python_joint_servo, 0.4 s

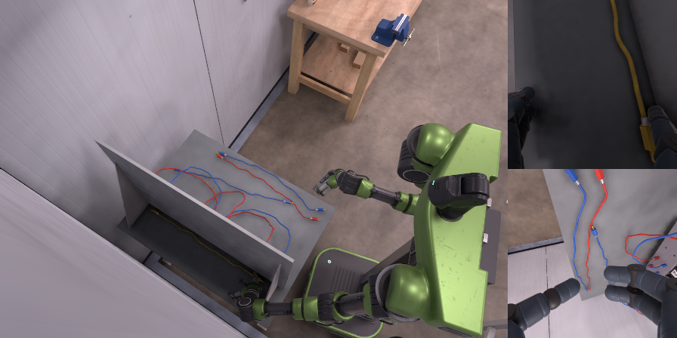R joints -2 -35 135 -32 -79 -63, 358 -255 1064, 57 13 -81, 15 95 26, 24, tips 0 -21 130, 12 20 130, -12 20 131. L joints 18 11 62 44 -88 26, 549 246 872, 44 -19 -88, -45 -89 -3, 126, tips 0 75 146, 12 -73 146, -12 -74 146. Torso joints 828. Base. Camera 369 457 2692, 16 -39 -91, -94 -33 -3
right.servo_j([-0.031, -0.611, 2.355, -0.567, -1.385, -1.098])
right.gripper.move(0.024)
right.move_thumb(0.000, -0.021, 0.130)
right.move_index(0.012, 0.020, 0.130)
right.move_middle(-0.012, 0.020, 0.131)
left.servo_j([0.315, 0.190, 1.078, 0.771, -1.537, 0.456])
left.gripper.move(0.126)
left.move_thumb(0.000, 0.075, 0.146)
left.move_index(0.012, -0.073, 0.146)
left.move_middle(-0.012, -0.074, 0.146)
torso.move(0.828)
base.move(0.000, 0.000, 0.000)

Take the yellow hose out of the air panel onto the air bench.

right.move_thumb(0.000, -0.022, 0.130)
left.servo_j([0.314, 0.195, 1.055, 0.771, -1.524, 0.445])
left.move_thumb(0.000, 0.075, 0.145)
left.move_index(0.012, -0.074, 0.146)
